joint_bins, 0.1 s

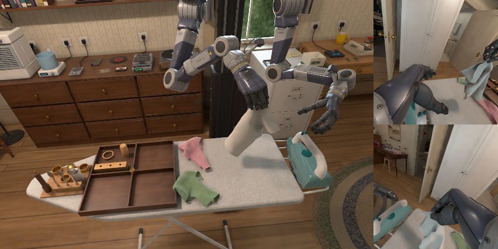R joints 26 37 -55 110 24 -76 42, 507 -9 1201, 12 40 -91, 97 14 19, 0, tips 14 39 125, 18 53 126, 4 51 125, -12 47 122, -28 49 110. L joints 9 12 25 88 61 -87 -15, 486 188 1095, 1 -84 -55, -99 4 -9, 90, tips 15 6 125, 21 -99 126, 4 -99 125, -13 -100 121, -28 -99 105. Torso joints 795. Base. Camera 1123 -302 1649, -77 3 -64, 8 100 -5

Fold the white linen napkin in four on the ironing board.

128 127 129 131 126 126 132 0 128 128 128 128 128 128 128 128 128 128 128 128 128 128 128 128 128 128 123 130 129 127 238 128 128 128 128 128 128 128 128 128 128 128 128 128 128 128 128 128 128 128
